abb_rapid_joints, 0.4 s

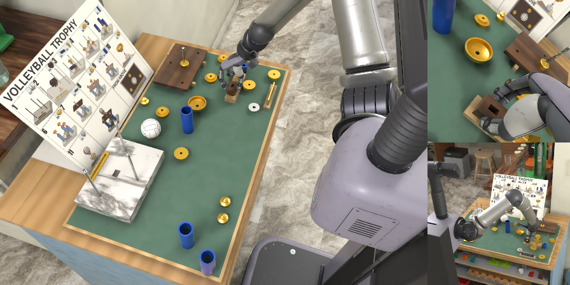R joints 150 40 -27 107 33 -18 -73, 412 -363 56, -20 21 -96, 98 1 -20, 22, tips 13 22 104, 20 56 105, 5 57 105, -9 34 49. Torso joints 747. Base. Camera 207 372 866, 19 -53 -83, -94 -33 -1
MoveAbsJ [149.8,40.4,-26.9,107.3,32.7,-17.9,-72.6], vmax, fine, tool0;
g_MoveTo 21.7;
Set_thumb [12.7,22.3,104.1];
Set_index [19.7,56.3,105.5];
Set_middle [5.3,56.9,104.8];
Set_ring [-8.5,34.1,48.9];
Set_torso [746.7];
Set_base [0.0,0.0,0.0];

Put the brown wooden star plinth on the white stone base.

MoveAbsJ [156.4,28.2,-32.1,109.9,36.2,-26.7,-68.8], vmax, fine, tool0;
g_MoveTo 6.8;
Set_thumb [13.8,38.3,99.3];
Set_index [18.8,48.1,103.2];
Set_middle [4.5,49.9,102.8];
Set_ring [-8.5,35.5,46.9];
Set_base [0.0,0.1,0.0];
